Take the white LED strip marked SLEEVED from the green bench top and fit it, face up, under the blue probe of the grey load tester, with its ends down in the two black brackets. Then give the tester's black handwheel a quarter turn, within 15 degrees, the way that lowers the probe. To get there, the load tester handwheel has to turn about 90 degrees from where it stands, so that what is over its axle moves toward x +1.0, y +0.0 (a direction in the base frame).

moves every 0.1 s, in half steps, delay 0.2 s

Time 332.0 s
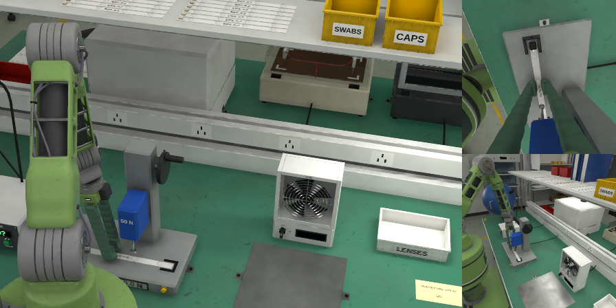C536 R425839603517598496524500597012e413667574

hold
hold
hold
R500500500500500500518
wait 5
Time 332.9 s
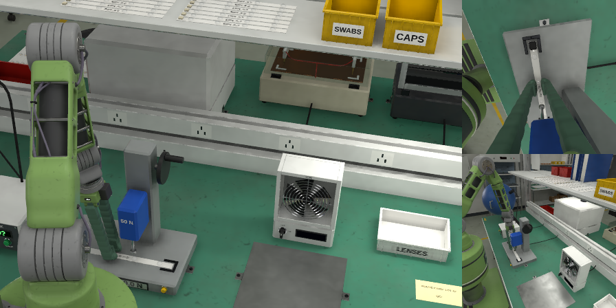C536 R425839603517598496524500597015e413667574

hold
hold
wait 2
R497484499
R493462500
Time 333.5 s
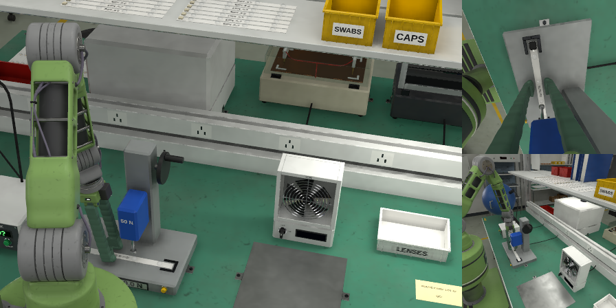C536 R425839603517598496524500597030e413667574

R490434499501498502500
R487414499501496504500
R488396496501496504500
R487386494501496504510
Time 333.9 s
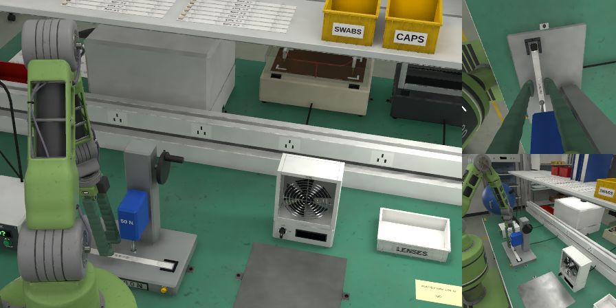C536 R424828603516599497523499597030e413658562

R491382494499498506500
R499382496499498506500
R514382496498498504500
R526384492498500504500
